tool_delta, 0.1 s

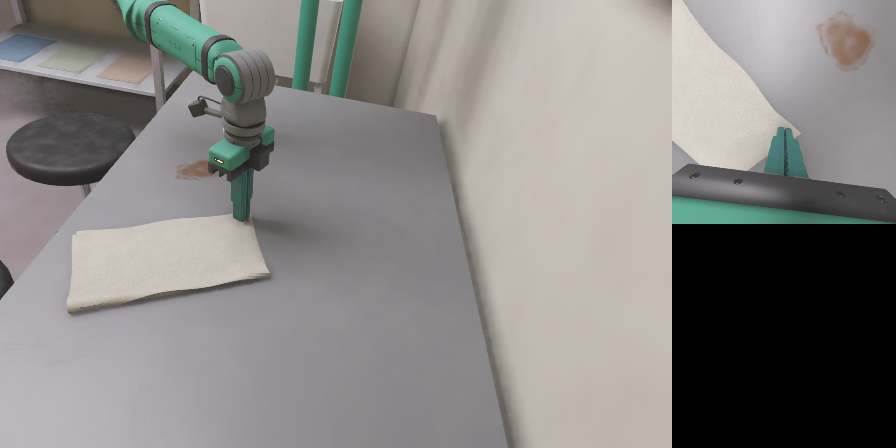R -93 566 669, 0 100 0, 45 0 89, 2. Camera 583, 10 64 76, 99 -16 0

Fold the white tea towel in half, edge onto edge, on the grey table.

R500500500500500500518
